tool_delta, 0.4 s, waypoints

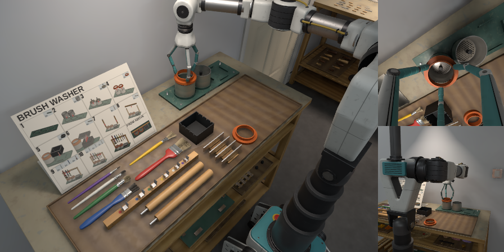R -5 730 1033, 1 100 -1, 96 -1 -29, 72, tips 0 -42 199, 37 22 199, -37 21 199. Base. Camera 851, 1 72 70, 100 -2 0

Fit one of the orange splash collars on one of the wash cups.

R504495502501501500485t500510499i487491498m514491498 B500500500
